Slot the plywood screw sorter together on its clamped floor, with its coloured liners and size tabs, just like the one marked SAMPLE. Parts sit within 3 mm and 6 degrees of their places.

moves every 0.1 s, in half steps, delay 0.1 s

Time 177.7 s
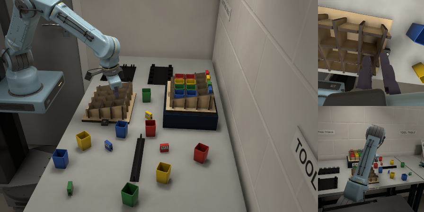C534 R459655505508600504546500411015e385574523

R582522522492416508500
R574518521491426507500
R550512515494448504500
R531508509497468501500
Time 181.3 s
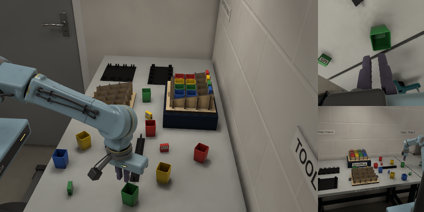C534 R472660395501600500591499460012e394588409

hold
R500510504
R501522507500502500500
R502534510
R503538508500502500500
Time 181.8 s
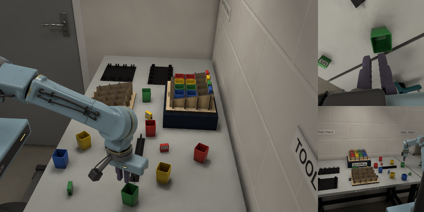C534 R472663396501600500591499459012e395590409

R502540505
R502536501
R503524497
R505512498
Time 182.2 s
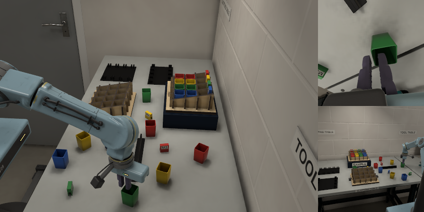C534 R472671396501600500591500458012e397593408

hold
hold
hold
R500500500500500500488
hold
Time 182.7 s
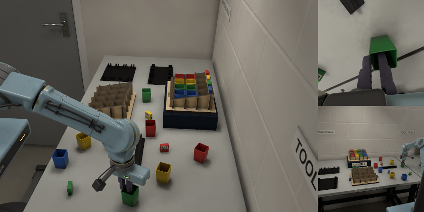C534 R473672396501600500591499458012e397593408

hold
hold
hold
hold
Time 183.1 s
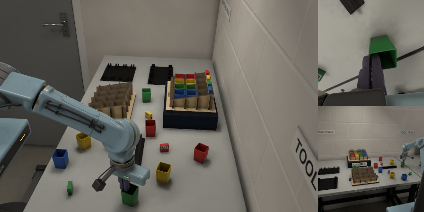C534 R473672396501600500591499458002e397593408

R499490502
R499474506
R496462520500498500500
R489460541500496500500
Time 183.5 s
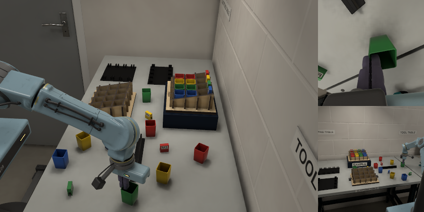C534 R473668397501600500591499458002e396590410

R481464568500494500500
R475474594500492500500
R471480614499490502500
R467482621499488502500
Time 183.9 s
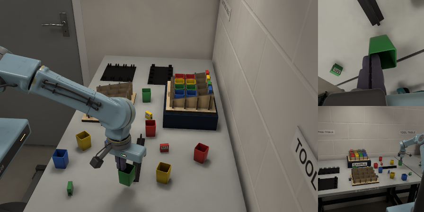C534 R468662414501600500593499463002e391580418

R467482621500488500500
R467480621502490501500e481464544
R467480623502490501500e485470544
R468482619500490500500
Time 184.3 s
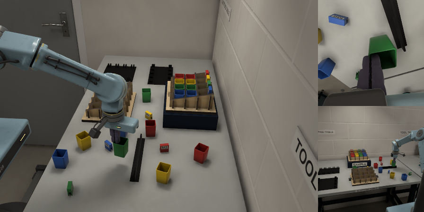C534 R461658441500600500596500471002e387572429

R467480623500488500500
R467480621500488500500
R467482621500490500500
R468482624502490501500
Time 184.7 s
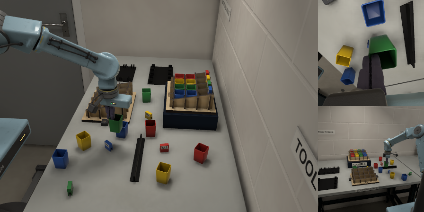C534 R453653467501600500598499479002e385567441

R468480624502488501500
R467480621500490500500
R467482621500490500500
R470484615500490500500
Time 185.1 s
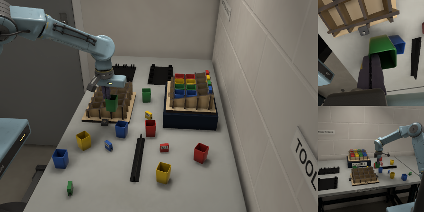C534 R446649494501600500599499487002e385565453

R474492600500490500500e510508543
R478504582500492500500
R486518553502496501500
R492528529
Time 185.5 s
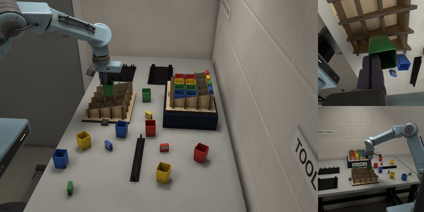C534 R440649514500600500600500494002e387567462

R497524512
R498514504500498500500
hold
R501500498500500500500
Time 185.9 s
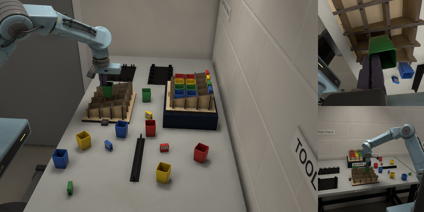C534 R440653517500600501600500495002e388568463

hold
R500502500499500497500
R498510504498502495500
R498518504
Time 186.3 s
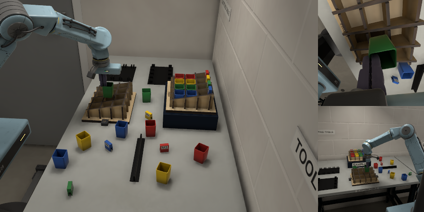C534 R440653517502600500600498494002e388568463

R501528503499500497500
R500532500
R500532500
R501532498
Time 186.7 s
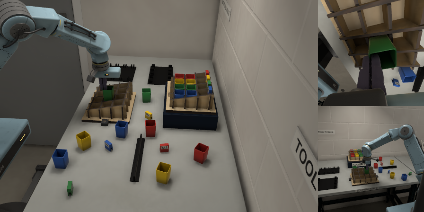C534 R440659517503600499600497494002e390570464

R500534500
R500530500
R500524500
R500520500
